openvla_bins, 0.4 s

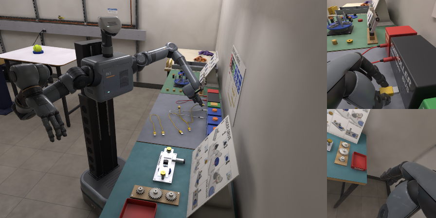R -419 75 841, -4 89 46, 78 32 -54, 96, tips 17 -13 122, 29 106 123, 6 107 125, -18 107 121. L 286 -36 1698, 52 77 37, -1 44 -90, 2, tips 17 -33 123, 25 -58 125, 6 -45 63, -14 -43 56. Base. Camera 789, 4 -89 -46

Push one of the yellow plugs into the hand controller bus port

128 128 128 128 128 128 255 128 128 128 128 128 128 128 128 128 128 128 128 129 129 126 117 130 124 0 128 128 128 128 128 128 128 128 128 128 128 128 128 128 128
